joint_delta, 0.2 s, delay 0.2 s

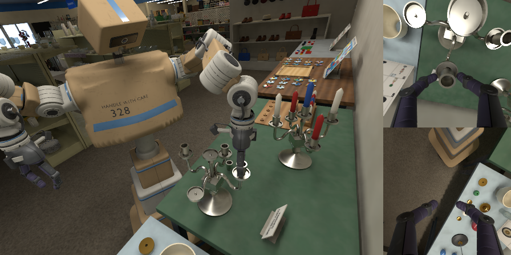R joints 146 52 -122 133 -77 31 115, 288 -327 261, 0 0 -100, 62 78 1, 36, tips 0 -27 146, 0 26 146. L joints 117 -1 -134 49 -74 47 92, 514 199 229, 0 1 -100, -72 70 1, 38, tips 0 28 146, 0 -27 146. Torso joints 480. Base. Camera 833 -77 637, -78 33 -53, 45 88 -12

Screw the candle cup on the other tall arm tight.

R502499501499499502500500i500501500 L499503507496495496957500t500500500i500500500 T499 B500500500
